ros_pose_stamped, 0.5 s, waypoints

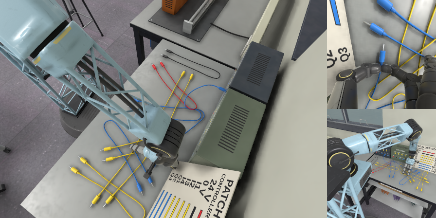R 758 -328 10, -7 1 -100, -98 20 7, 0, tips 0 -12 159, 30 115 165, 0 7 161, -30 116 164. Camera 811 -469 712, -15 44 -89, 93 37 3
pose: {position: {x: 0.7577, y: -0.3280, z: 0.0100}, orientation: {x: 0.633, y: -0.773, z: -0.026, w: 0.022}}
gripper: {position: 0.0000}
thumb: {thumb_x: 0.0000, thumb_y: -0.0123, thumb_z: 0.1585}
index: {index_x: 0.0303, index_y: 0.1149, index_z: 0.1650}
middle: {middle_x: 0.0000, middle_y: 0.0067, middle_z: 0.1611}
ring: {ring_x: -0.0303, ring_y: 0.1162, ring_z: 0.1638}

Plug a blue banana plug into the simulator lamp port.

pose: {position: {x: 0.7529, y: -0.3231, z: 0.0137}, orientation: {x: 0.725, y: -0.688, z: -0.029, w: 0.025}}
thumb: {thumb_x: 0.0000, thumb_y: 0.0025, thumb_z: 0.1487}
index: {index_x: 0.0303, index_y: 0.0996, index_z: 0.1747}
middle: {middle_x: 0.0000, middle_y: -0.0172, middle_z: 0.1440}
ring: {ring_x: -0.0303, ring_y: 0.1009, ring_z: 0.1740}
